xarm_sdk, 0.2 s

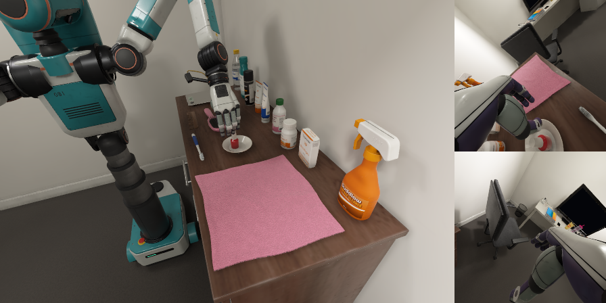R 586 16 333, 0 0 -100, 100 0 0, 93, tips 15 -10 122, 21 103 119, 4 105 123, -13 105 119, -28 102 98. L 289 436 117, -1 0 -100, -100 3 1, 34, tips 15 -23 122, 21 -71 123, 3 -72 123, -12 -72 120, -28 -74 108. Camera 864 332 459, -79 15 -60, 26 96 -11
right.set_servo_cartesian([586.4, 15.8, 333.4, -179.9, -0.1, 90.0])
right.set_gripper_position(850)
right.move_thumb(14.8, -9.7, 122.0)
right.move_index(21.3, 103.4, 119.1)
right.move_middle(3.9, 105.1, 122.9)
right.move_ring(-12.6, 105.4, 119.5)
right.move_little(-28.4, 101.5, 98.4)
left.set_servo_cartesian([289.3, 436.0, 117.1, 179.5, -0.2, -91.7])
left.set_gripper_position(311)
left.move_thumb(15.2, -22.6, 122.0)
left.move_index(20.9, -71.2, 122.7)
left.move_middle(3.3, -72.2, 123.3)
left.move_ring(-12.4, -71.5, 119.8)
left.move_little(-27.8, -73.5, 107.7)

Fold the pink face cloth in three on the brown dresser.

right.set_servo_cartesian([583.8, 19.0, 334.3, -180.0, 0.0, 90.0])
left.set_servo_cartesian([321.2, 397.3, 115.3, 180.0, -0.4, -93.1])
left.set_gripper_position(304)
left.move_thumb(15.0, -23.1, 122.0)
left.move_index(20.9, -70.5, 122.7)
left.move_middle(4.3, -71.2, 122.3)
left.move_ring(-12.3, -71.3, 119.8)
left.move_little(-27.7, -73.2, 107.7)
